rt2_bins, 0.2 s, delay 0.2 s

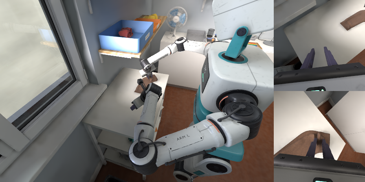R 501 -420 815, -1 -57 -82, -76 -53 37, 22. L 472 46 909, 47 -25 -85, -46 -89 0, 40. Base. Camera 254 578 1545, 27 -70 -66, -94 -34 -2

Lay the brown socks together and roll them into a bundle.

0 123 133 140 135 110 136 205 128 128 128 128 128 128 176 128 128 128
